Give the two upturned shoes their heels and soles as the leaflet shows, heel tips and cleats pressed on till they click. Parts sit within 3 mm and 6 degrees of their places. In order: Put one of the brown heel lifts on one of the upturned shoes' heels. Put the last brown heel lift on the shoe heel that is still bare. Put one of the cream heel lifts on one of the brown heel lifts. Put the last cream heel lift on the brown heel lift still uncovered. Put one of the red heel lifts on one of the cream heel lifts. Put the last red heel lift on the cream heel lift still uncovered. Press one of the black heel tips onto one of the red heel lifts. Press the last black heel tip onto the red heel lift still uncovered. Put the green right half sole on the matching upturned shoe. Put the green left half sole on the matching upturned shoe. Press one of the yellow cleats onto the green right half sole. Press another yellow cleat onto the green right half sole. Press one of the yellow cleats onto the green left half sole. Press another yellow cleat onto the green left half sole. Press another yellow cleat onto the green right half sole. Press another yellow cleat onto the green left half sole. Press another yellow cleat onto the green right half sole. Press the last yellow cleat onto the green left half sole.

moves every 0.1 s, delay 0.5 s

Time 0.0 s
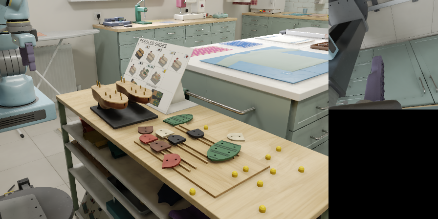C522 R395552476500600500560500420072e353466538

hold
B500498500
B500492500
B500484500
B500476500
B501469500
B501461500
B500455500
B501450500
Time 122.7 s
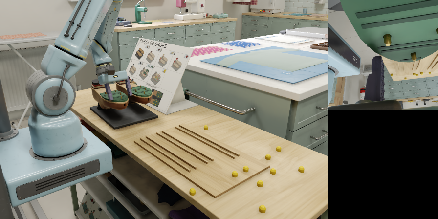C522 R451595517524591467579501561072e465483491

R539488474
R541493471502500501500e495490464
R543496469503500502500e497492464
R543498467504500503500
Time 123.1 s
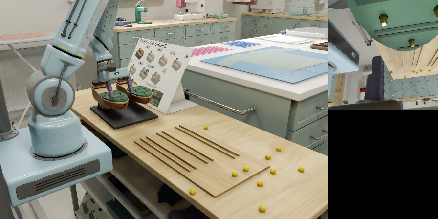C522 R454590515524592467579501561072e461478482

R542500468504500503500
R541501468503500502500
R540503466503500502500
R539504465504500502500
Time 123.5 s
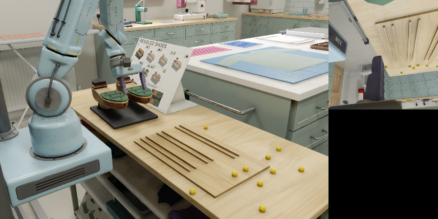C522 R471585503522593470579501561072e458473466

R539504465504501502500e512506471
R538505464504501503500
R537506463504500503500
R536506462504500502500
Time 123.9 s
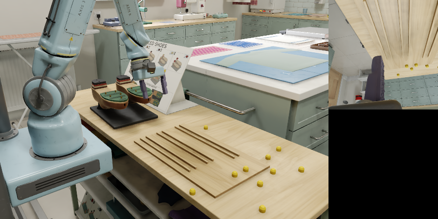C522 R490585488518595475579501561072e459472454

R535507461504500502500
R534508460503500502500e515516467
R534509458503500502500
R533510458504500502500
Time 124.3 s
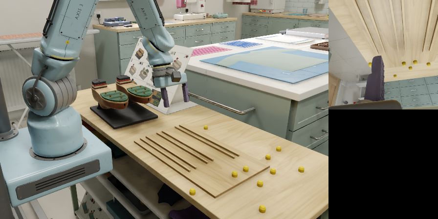C522 R508588472513597481580501560072e465476441

R531511459504500502500
R530512458504500503500
R529512456504500503500
R527513456503500502500e511527467
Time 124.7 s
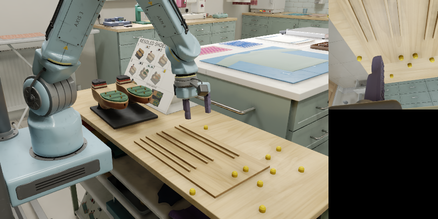C522 R523591454510599486580501560072e472483427

R526515455503500502500
R525518455504500502500
R523519457503500502500
R521521457502501502500
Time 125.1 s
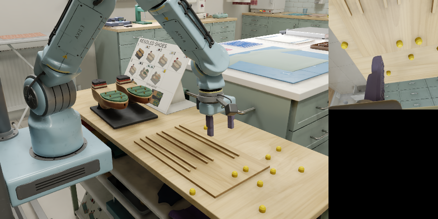C522 R537596435505600492580500560072e477493412

R519524460502500501500
R516526463
R511523474
R506516485
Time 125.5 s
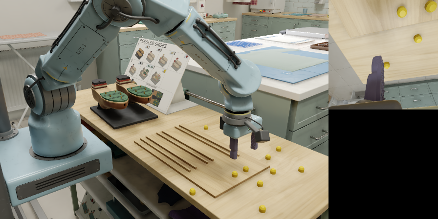C522 R548603415502600498580500560072e482507399

R503508493
hold
hold
hold
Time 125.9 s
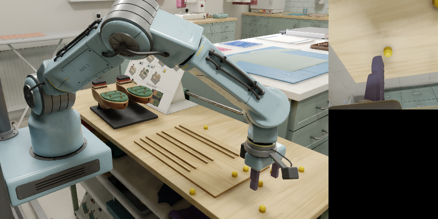C522 R555614398500600500580500560072e487519393

hold
R500505500500500500460
R499510500500500500460e501509495
R499513500500500500460e501510495
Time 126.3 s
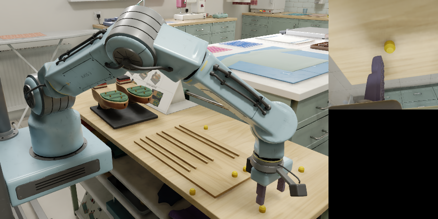C522 R557617395500600500580500560072e488521392

R499511500500500500460e503508498
R500509500e503505500
R500507500
R500504500
hold
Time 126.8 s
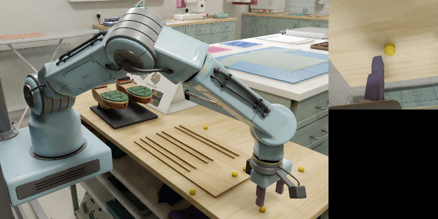C522 R556620395500600500580500560056e488524391

hold
R500500500500500500478
hold
hold
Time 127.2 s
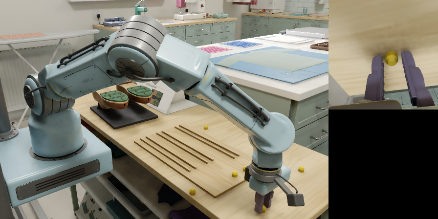C522 R556624395500600500580500560022e489526391

hold
hold
hold
R500499500
R500496500
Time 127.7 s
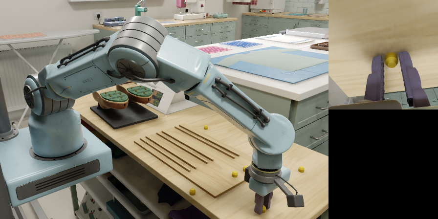C522 R556624395500600500580500560015e489526391

R500491501
R499484502
R498478504
R497479506
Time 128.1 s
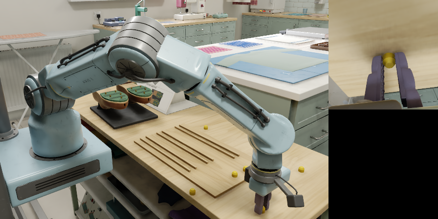C522 R556624395500600500580500560014e489526391

R497483506
R498491503
hold
R500500500
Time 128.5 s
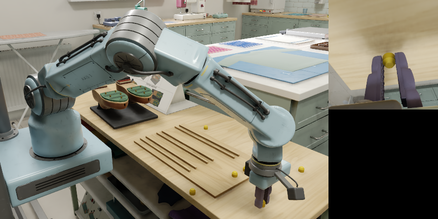C522 R556617396500600500580500560014e487521392

hold
R500499502
R497495507
R492490514
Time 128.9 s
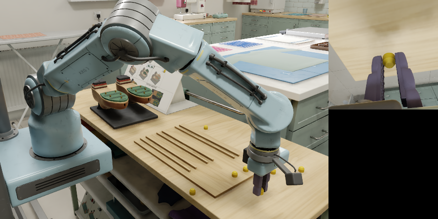C522 R555613398500600500580500560014e486518393

R486485525
R482482535
R479481542e490474514
R477483544
R476485544
